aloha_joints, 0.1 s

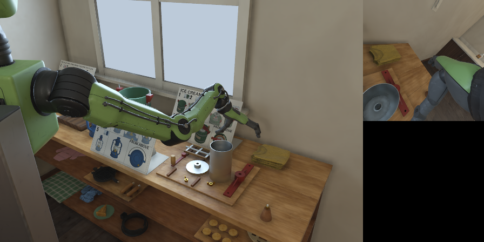R joints 36 42 59 -85 65, 522 -612 282, 0 0 -100, 6 -100 0, 96, tips 15 -36 106, 21 130 107, 4 130 108, -13 131 105. Torso joints 855. Base. Camera -599 -547 918, 88 13 -46, 14 -99 -2
[0.620, 0.728, 1.031, -1.484, 1.128, 1.00, 0.015, -0.036, 0.106, 0.021, 0.130, 0.107, 0.004, 0.130, 0.108, -0.013, 0.131, 0.105, 0.855, 0.000, 0.000, 0.000]

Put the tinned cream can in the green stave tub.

[0.619, 0.729, 1.031, -1.484, 1.129, 1.00, 0.015, -0.036, 0.106, 0.021, 0.130, 0.107, 0.004, 0.131, 0.108, -0.013, 0.131, 0.105, 0.855, 0.000, 0.000, 0.076]
